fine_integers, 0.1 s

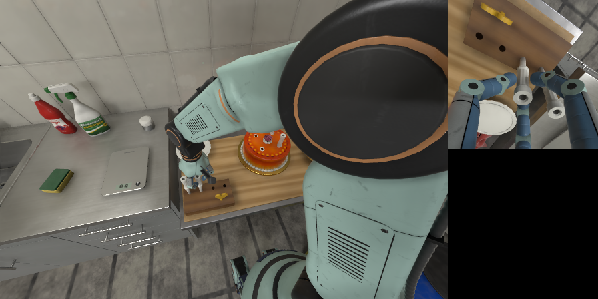R 342 229 152, 0 1 -100, 0 100 1, 22, tips 0 -19 147, 17 9 147, -17 10 147. Base. Camera 46 194 686, 60 -13 -79, -21 -98 0
34213,22939,15223,-30,31410,85,2250,0,-1894,14669,1694,946,14658,-1689,957,14656,0,0,0

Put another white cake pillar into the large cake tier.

34217,22940,15224,-29,31410,85,1512,0,-1584,14674,1342,795,14601,-1336,805,14599,0,0,0
